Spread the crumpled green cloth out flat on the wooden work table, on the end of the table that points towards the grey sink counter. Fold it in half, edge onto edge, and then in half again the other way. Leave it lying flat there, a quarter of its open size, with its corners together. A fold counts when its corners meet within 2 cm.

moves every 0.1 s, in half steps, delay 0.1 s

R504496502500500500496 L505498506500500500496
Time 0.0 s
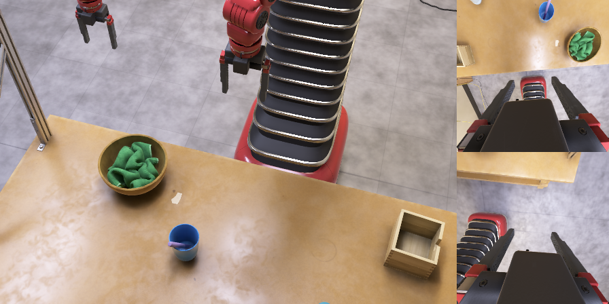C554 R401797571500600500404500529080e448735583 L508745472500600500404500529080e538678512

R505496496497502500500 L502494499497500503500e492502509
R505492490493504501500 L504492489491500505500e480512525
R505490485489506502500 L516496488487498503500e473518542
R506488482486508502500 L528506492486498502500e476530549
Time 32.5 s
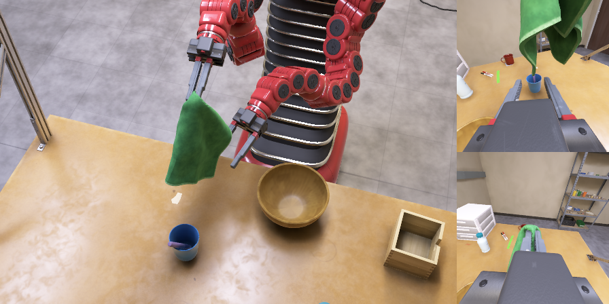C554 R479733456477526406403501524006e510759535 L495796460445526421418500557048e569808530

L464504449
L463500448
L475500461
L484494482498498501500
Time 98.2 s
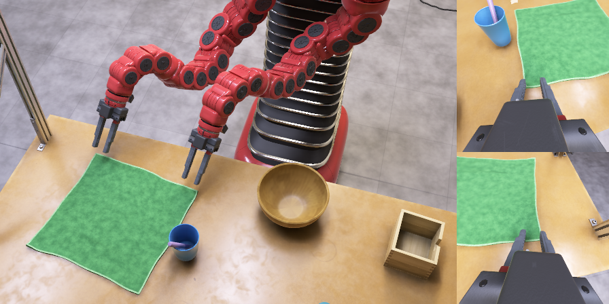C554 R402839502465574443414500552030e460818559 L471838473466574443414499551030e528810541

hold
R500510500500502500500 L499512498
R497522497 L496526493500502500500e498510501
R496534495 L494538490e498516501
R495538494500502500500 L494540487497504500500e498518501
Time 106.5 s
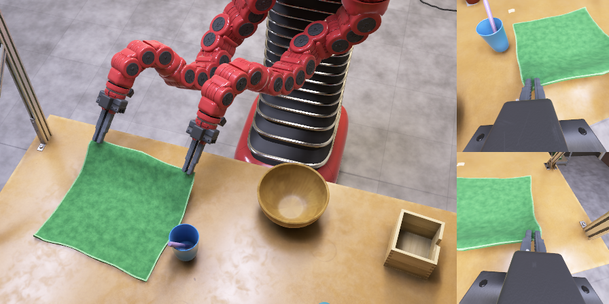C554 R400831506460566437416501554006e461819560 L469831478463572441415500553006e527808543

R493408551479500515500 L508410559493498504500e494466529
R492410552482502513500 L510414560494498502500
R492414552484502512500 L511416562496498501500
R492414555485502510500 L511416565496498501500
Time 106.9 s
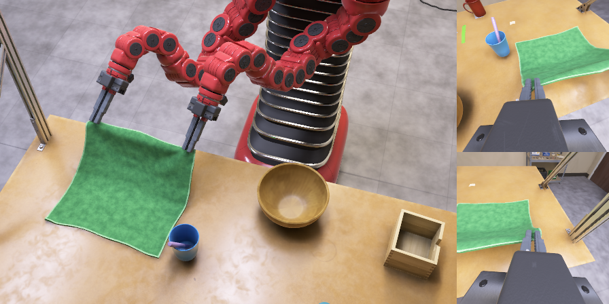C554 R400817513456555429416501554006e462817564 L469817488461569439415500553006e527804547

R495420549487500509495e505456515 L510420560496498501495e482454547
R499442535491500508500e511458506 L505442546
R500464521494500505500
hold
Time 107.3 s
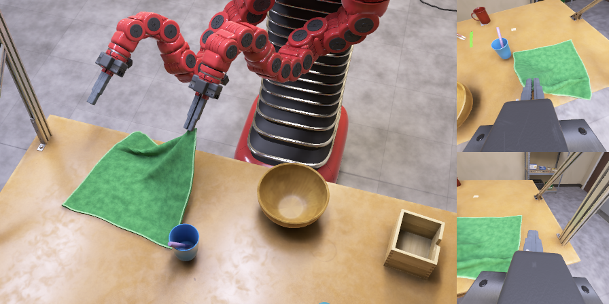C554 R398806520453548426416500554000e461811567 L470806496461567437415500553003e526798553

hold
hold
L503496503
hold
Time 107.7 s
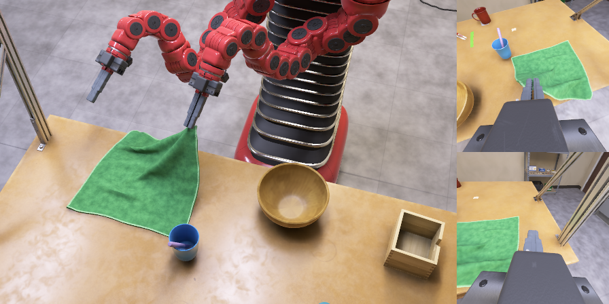C554 R398805521452547426416500554000e462809566 L470805497461567437415501553003e525797555

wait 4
R506502500502500499510 L503500500
R526530499509500495509e539496477 L502510499
R549564495516498491516e568492463 L502524496
R570590492522498486500e587494451 L502534496
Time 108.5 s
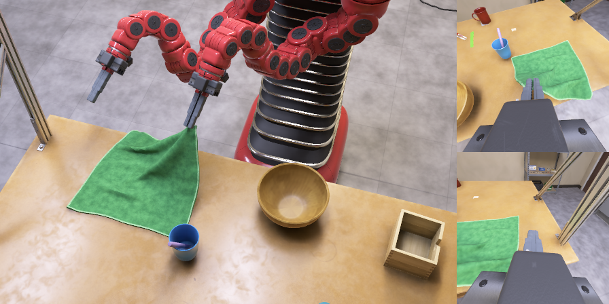C554 R399806521452548426416500554000e463809566 L470806497461567437415501553003e525797555

R577602492527498485516e586500453 L502540493
R580606495528498484500e584508457 L502540493
R580608495530498482508e577518460 L500540494
R580610495530498482500e569524464 L500538494
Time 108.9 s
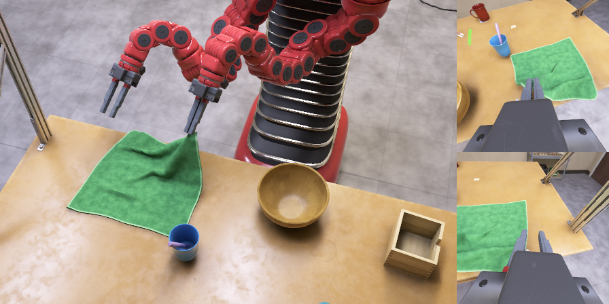C554 R410821519458560432415500553024e477809558 L470812496462567437415501552003e527802553

R577606494528498484500e560532469 L500538494
R556590497521500487500e542542482 L500526497e508518491
R533572501e523548493 Le505512493
R513560502
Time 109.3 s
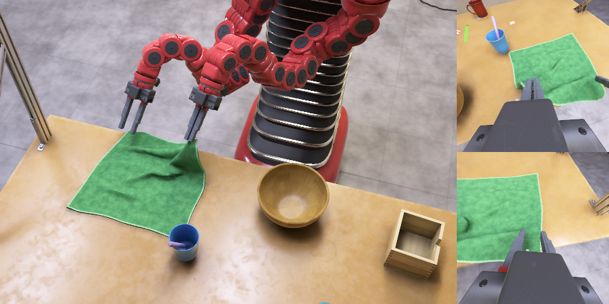C554 R420837518464571440415500552032e487814554 L470818494462567437415501552003e529806550

R503552500 L501498502
R494536490
R486516478e485520505 Le497500500
R478504471e472518501
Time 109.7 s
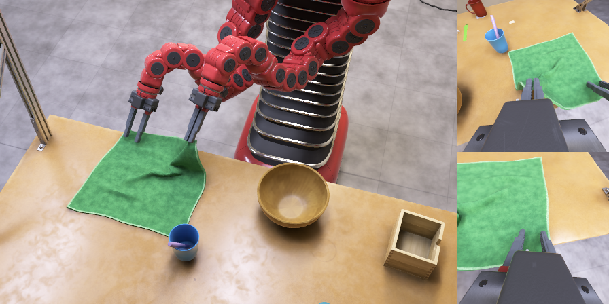C554 R422847518465574443415500553032e489820554 L470819494461567437415501553003e529807550

R474498467e466514503 Le500500500
R473498465e463514503 Le500500500
R471496464e460514503 Le498500501
R471498464
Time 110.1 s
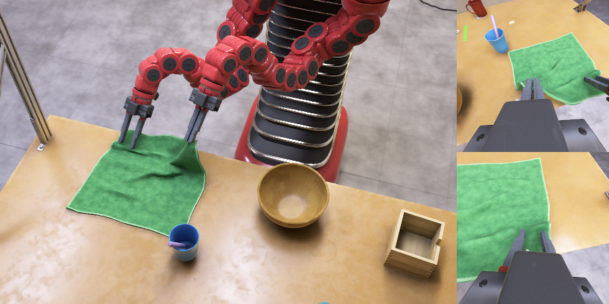C554 R418848513465575444415500553032e484822555 L470819494461567437415500553003e529807550

R475494468
R487480490
R499460514
R507444536
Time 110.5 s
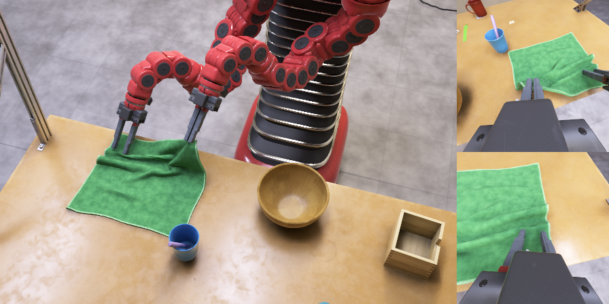C554 R414848508465575444415500553032e478823555 L470819494461567437415501553003e529807550

R512442542e502458499
R510456531e507464499 Le499502498
hold
hold
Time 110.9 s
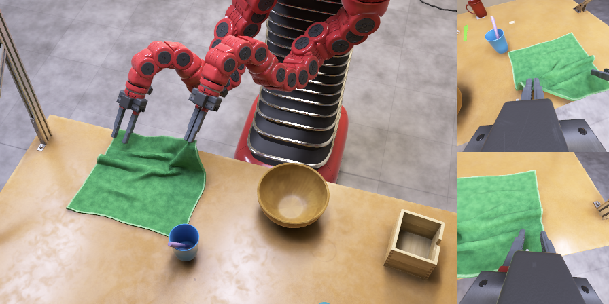C554 R415840513464574443415500553032e478818555 L470819494461567437415501553003e530806550

R503494503
hold
hold
hold
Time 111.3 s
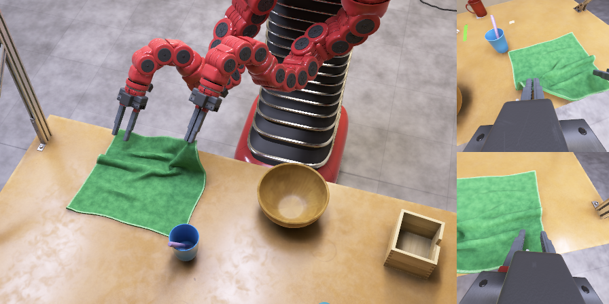C554 R415839514465574443415500553032e479816555 L470819494461567437415501552003e529807550

hold
hold
R503504521495496504500
R503510540490494506500e514516519 Le498500501
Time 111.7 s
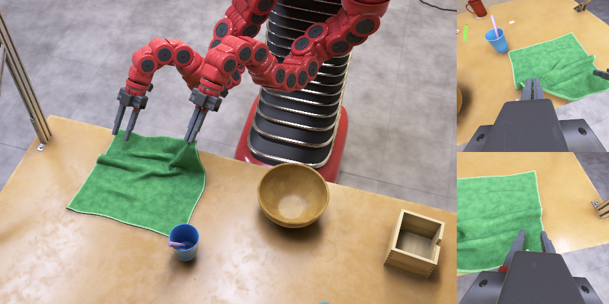C554 R415839514465574443415500553032e479816555 L470819494461567437415501552003e529807550

R503516558485490510500e521520527 Le498500501
R503520561485492510500e521518527
R504526547490494506500e512522524
R502530527e509530519
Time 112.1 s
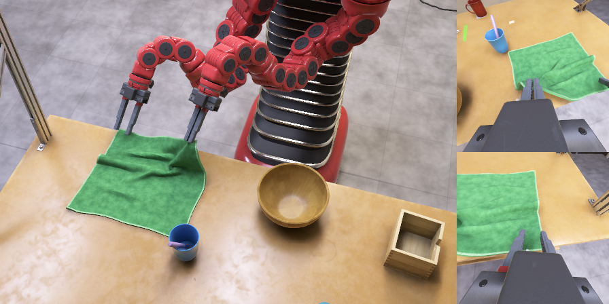C554 R416842522464568436413500549032e481819558 L470819495461567437415501553003e529807550

R503536510498498501500e505536512
R504536505e502538509
R503524503
hold
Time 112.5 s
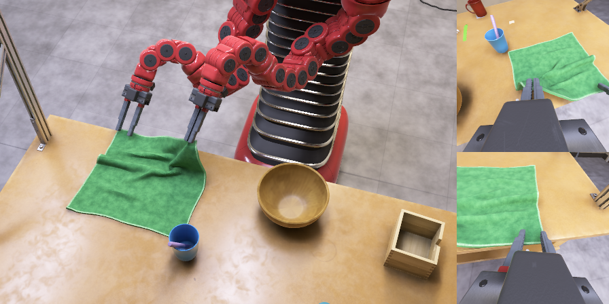C554 R416848524464567435412500548032e483824561 L470819494461567437415501553003e529807550

R501504502500500500497
R503500500500500500490
hold
hold
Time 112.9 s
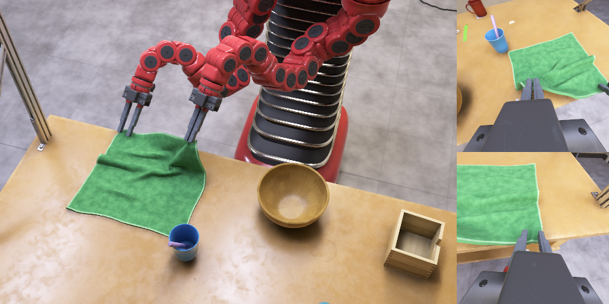C554 R416848524464566434412500548022e483825561 L470819494461567437415501553003e529807550

hold
R501500502500500500495
hold
R501500502500500500493
hold
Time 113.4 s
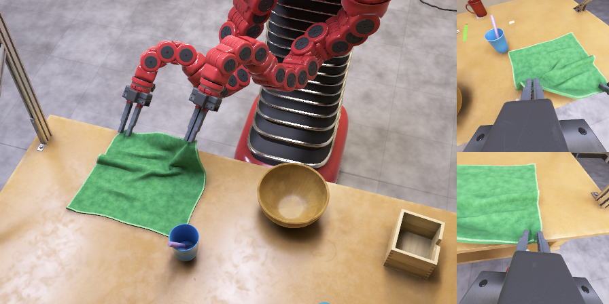C554 R416848524464566434412500548017e483826561 L470819494461567437415501553003e529807550

hold
hold
R503500500502500499497
R503498500
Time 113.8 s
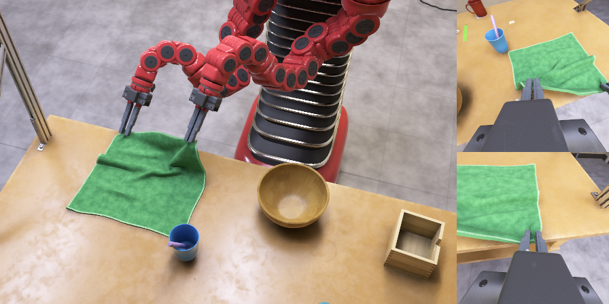C554 R416848524464566434412500548011e483826561 L470819494461567437415501553003e529807550

R503496500
hold
hold
R501496502500500500495
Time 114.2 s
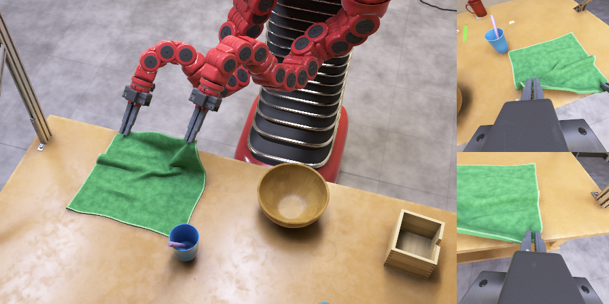C554 R416848524464567435412500548006e482825561 L470819494461567437415501553003e529807550

hold
hold
R503494500
R503478500
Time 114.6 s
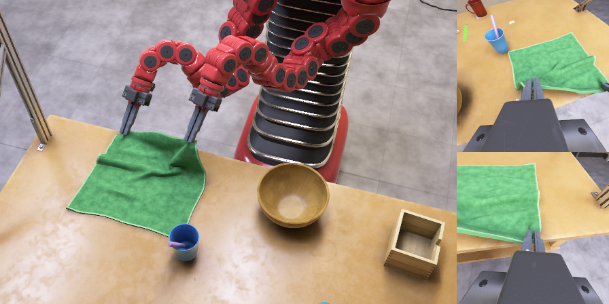C554 R416848524464567435412500548004e482825561 L470819494461567437415501553003e529807550

R502460499e498466491 L504496502e502500499
R496438495498504501500e498450489 L505492503
R492424494497506503500 L510488505498502501500
R487414490494512505500 L512482505498504501500
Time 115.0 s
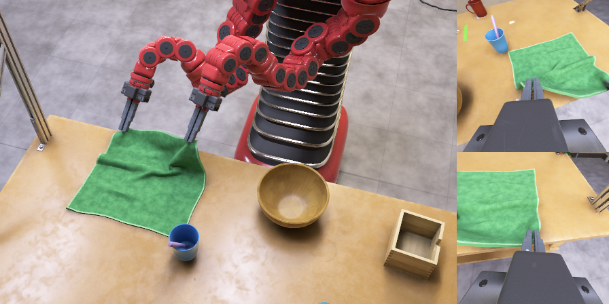C554 R416844524464567435412500548004e482821560 L470819495461567437415501553003e529807550

R484406485492514507500 L517478507498506501500
R483402483491516508500 L518476508498506501500
R481406484491516505500 L521474509498506501500
R481406487491514505500 L520470511498506501500e531482484
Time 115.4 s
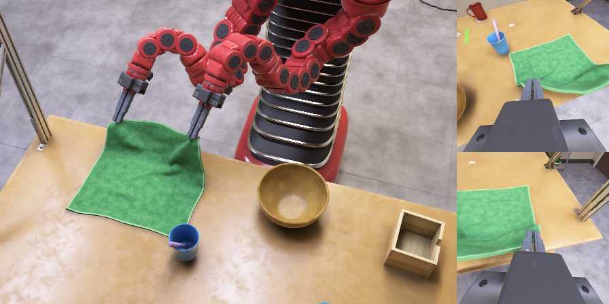C554 R413828521457564436416499555004e481813557 L472815496459566437417500555003e532806548

R482410489493512504500 L523470512498508501500e538476480
R484414490493512504500 L523468512500508503500e544470481
R485418492494510505500 L522470513498508501500e538476483
R492442494495508504500 L516478510e526482491
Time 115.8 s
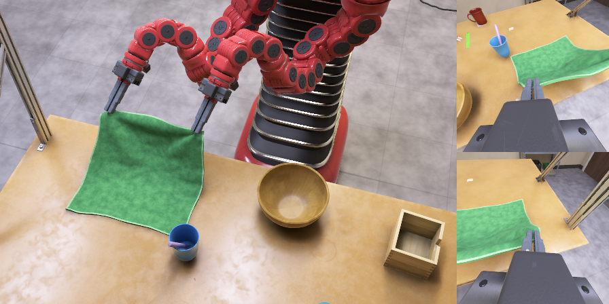C554 R410814519452560437420500560004e479805556 L475811497456565438419500558003e537803545

hold
R498484501
hold
hold
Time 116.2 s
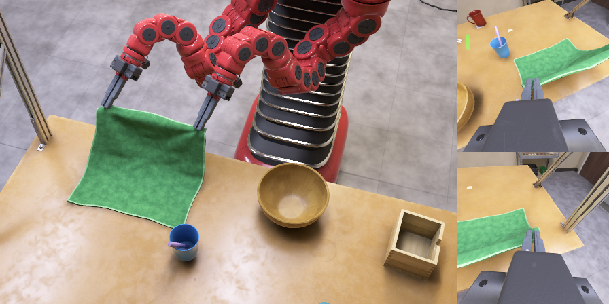C554 R409809519449559437422500562004e478802555 L477809498454564439420500560003e540801544

hold
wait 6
R491506468502500499500e483516499 L494506468
R479516436502498499500e463530497 L485518436498502501500e476524484
R470530410503498497500e448538498 L475530410e465534478
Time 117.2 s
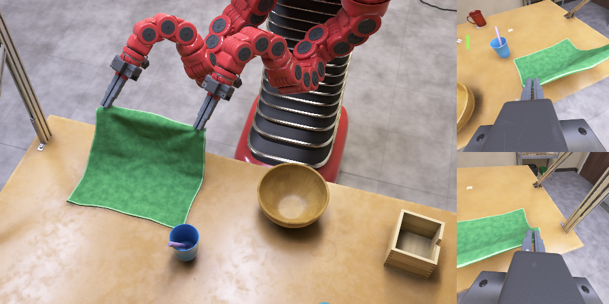C554 R408809518449559437422500562004e478802555 L476809497454564439420500560003e540801544

R469540403503496497500e443540499 L475536403e468534475
R469546405503496497500 L475542403497502503500e475528480
R471552409 L477550409
R472560413502498499500 L480558412
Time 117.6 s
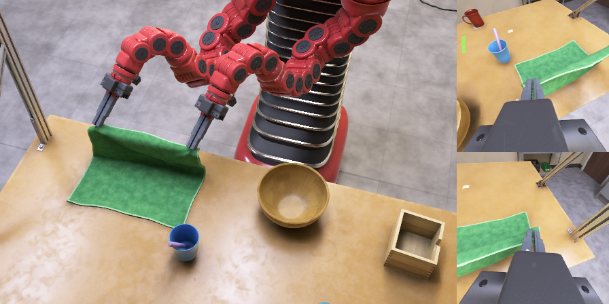C554 R403815503452562438421499561004e469807555 L471815483454565440421500561003e534805541

R474566417500498497500 L479564415
R475568422500498497500 L482566421496502501500
R476570429500498497500 L484568426
R479568436502498499500 L485566434
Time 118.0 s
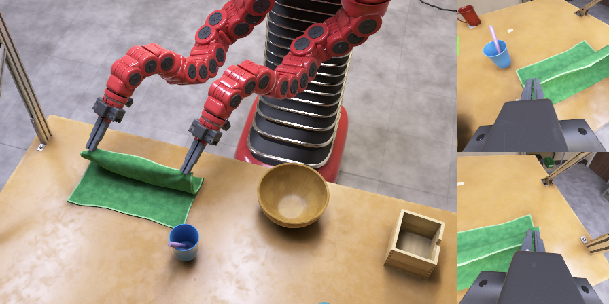C554 R398825489454564439420499560004e461810555 L467825469453564440421500561003e530808538

R479566442502498499500 L486564438
R481564448 L490564443498500501500
R482562452502500499500 L490560448
R485554458502500499500 L492554454
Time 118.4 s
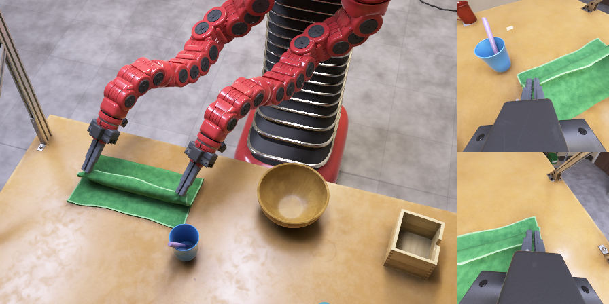C554 R395835479456566439419500559004e455812554 L464834460452564439421500562003e528810535

R484546463 L493546461
R489532478 L496530474497500500500
R494514490 L502516487
hold
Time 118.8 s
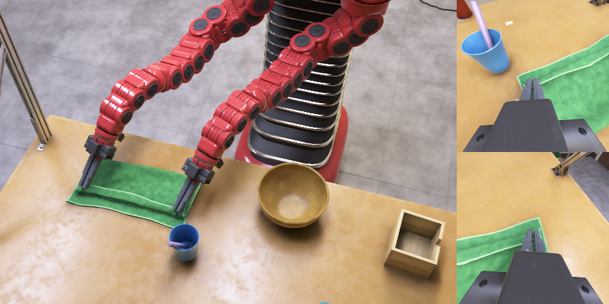C554 R393844471457567440419500558004e451811552 L462844452452563440421499562003e525809532

hold
L506498500500500500500
hold
hold
hold
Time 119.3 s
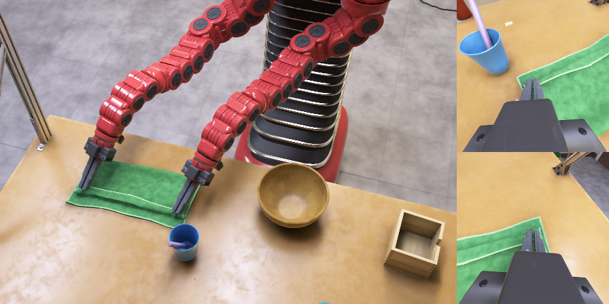C554 R393845471457567440419500558004e450811552 L462845451451563439422500562003e526810532

R498498504500500500510 L506498500500500500510
R497498503500500500508 L506498500500500500509
hold
R501498502 L501498502
hold
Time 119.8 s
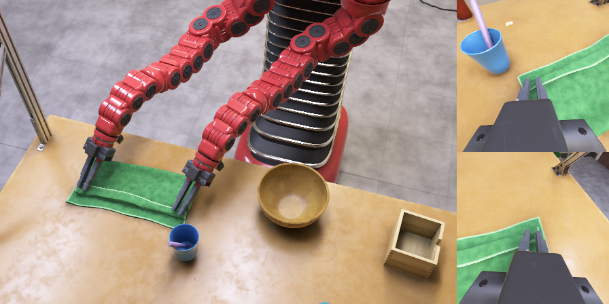C554 R392845471457567439419500558012e450811553 L462845451451563439422500562012e526810532

hold
R501498502500500500512 L501498502500500500512
hold
hold
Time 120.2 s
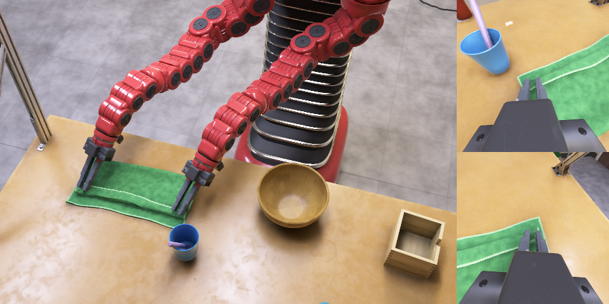C554 R392845471457567440419500558012e450811553 L462845451451563439422500562012e526810532

hold
R504488502 L504488502
R505472503 L505472503
R508456506501500502507 L507456508500500500507
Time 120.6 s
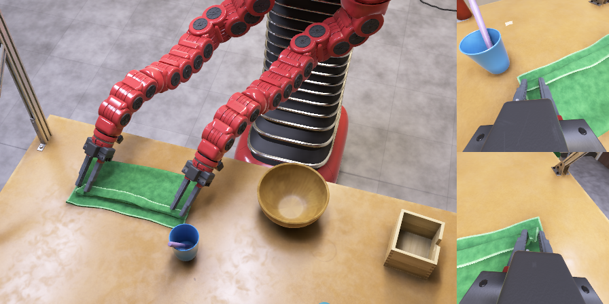C554 R392845471457567440419500558024e450811553 L462845451452563439422500562024e526810532

R510444512 L512444514e500474506
R517438523501500502509 L520438523500500500509
R524434534 L529438536
R527444537500500500500 L530448535
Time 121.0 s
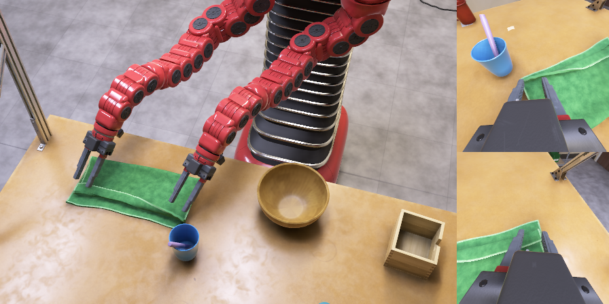C554 R393837473456567440419500558040e451808553 L463837453451563439422500562040e526807533

R521460527 L521466527
hold
hold
R501498502
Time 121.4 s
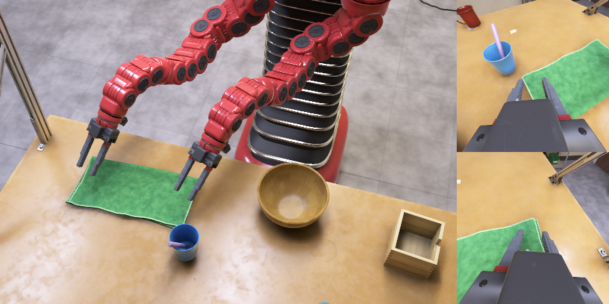C554 R396831477456567440419500558040e454808554 L467831457452563439422500562040e530808534

hold
R501498502499498498503 L508492501
R495508504499488496500 L542474493498492501500
R488520508496476493506 L579452485498486501503
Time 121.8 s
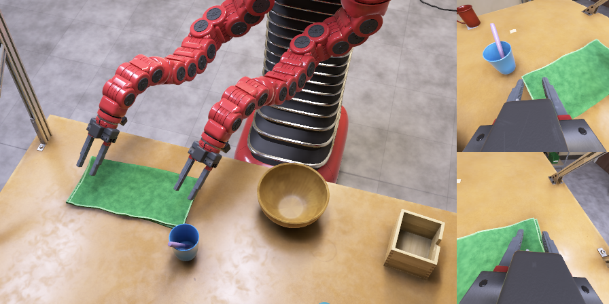C554 R396831477457567439419500558040e454807554 L467831457452563439422500562040e530807534

R484528512495466488500 L609434477497480503500
R480530517494460487500 L623428474497478500504e569490467
R482532518493458485500 L630430470497478500500e571488457
R482530518493460485500 L632434466499478498500e571486454
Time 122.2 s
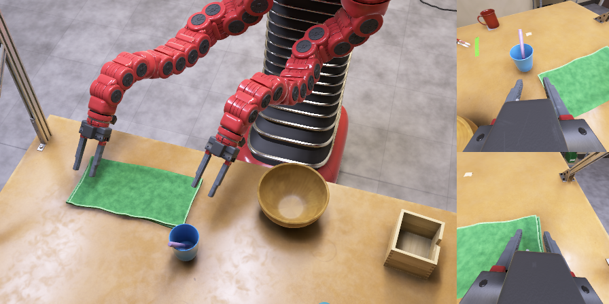C554 R394836478472568432410506543046e444806560 L483821454458561433416500554044e538807531

R485516516494472490500 L633446462500480500500
R492506512495484494503 L635458455500480500500
L637470451500482500500
R501496502 L640476445498482501500e586494455
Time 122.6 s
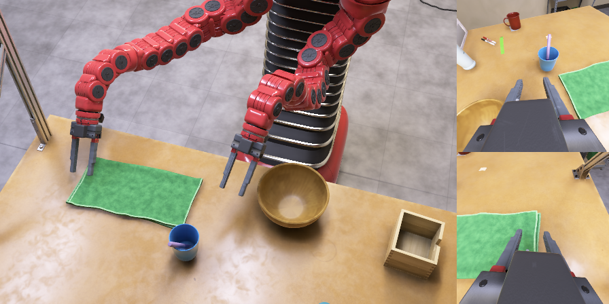C554 R391840481486567427405512529046e433803567 L500814449464561429411501545044e550805524

L639482444498482501500e585496458
L639482444498482501503e584498459
L638484442498482501500e579496466
L639484444498482501500e576496466
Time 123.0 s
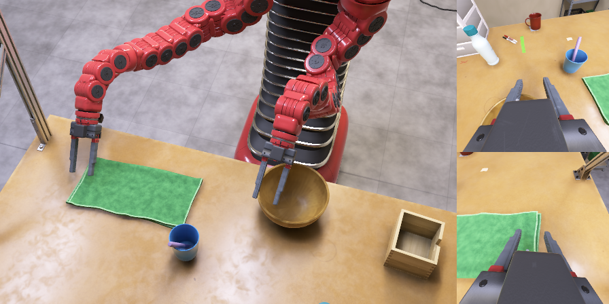C554 R391840480487567427405512528049e433803568 L525810438472560425406500535044e564804518

L638484442498482501500e569492470
L637484445498482501500
L637482445497482500500
L637482445497482500500e557490472
